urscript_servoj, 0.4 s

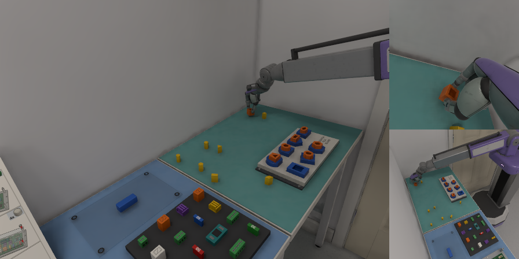R joints 17 73 288 -11 -37 19, 859 -251 779, 0 1 -100, 88 -48 0, 6, tips 15 30 121, 15 66 122, 7 35 83, -8 31 76, -18 32 68. Torso joints 706. Base. Camera 280 704 1272, 63 -62 -47, -72 -69 -6
servoj([0.2936, 1.2731, 0.288, -0.1960, -0.6456, 0.3255])
rq_move(239)
set_thumb([0.015, 0.030, 0.121])
set_index([0.015, 0.066, 0.122])
set_middle([0.007, 0.035, 0.083])
set_ring([-0.008, 0.031, 0.076])
set_little([-0.018, 0.032, 0.068])
set_torso([0.706])
set_base([0.000, 0.000, 0.0000])

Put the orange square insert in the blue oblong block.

servoj([0.2957, 1.2924, 0.283, -0.1890, -0.6647, 0.3160])
rq_move(255)
set_thumb([0.017, 0.048, 0.114])
set_index([0.018, 0.048, 0.118])
set_middle([0.007, 0.033, 0.078])
set_ring([-0.008, 0.029, 0.070])
set_little([-0.016, 0.030, 0.062])
